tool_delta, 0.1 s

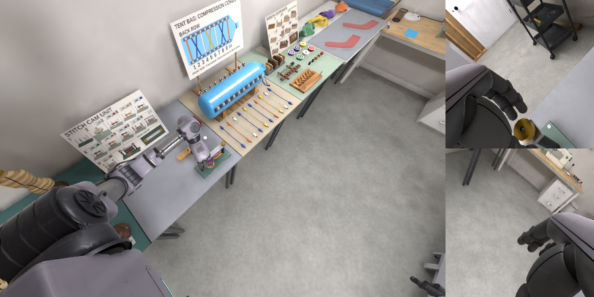R 509 587 -157, 0 100 0, 71 0 71, 96, tips 15 -12 123, 26 105 124, 5 106 125, -16 106 122, -40 102 103. L -117 785 337, -1 100 0, -50 0 87, 41, tips 15 -19 124, 23 -75 125, 5 -75 125, -11 -40 65, -27 -38 58. Base. Head 45 62. Camera 916, 0 88 47, 100 0 0

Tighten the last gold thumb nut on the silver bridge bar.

R500500500 L500500501500500486500t500500500i500500500m500500500r500500501l500500501 B500500500 E501499
